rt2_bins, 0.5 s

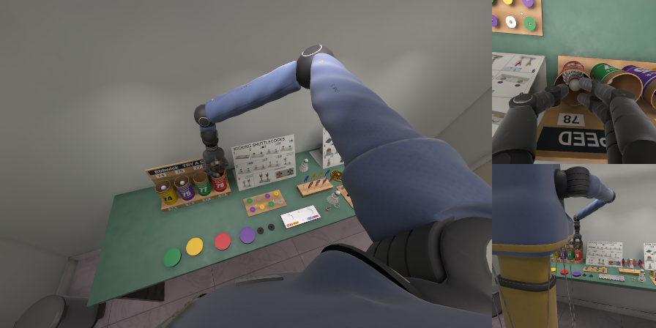R 751 -46 206, 0 0 -100, -1 100 0, 16, tips 0 -21 176, 15 17 178, -15 18 178. Base. Camera 134 -28 937, 63 -20 -75, -30 -95 0

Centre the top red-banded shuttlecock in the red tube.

0 128 129 125 128 128 128 254 128 133 129 128 122 128 128 123 128 128 128 128
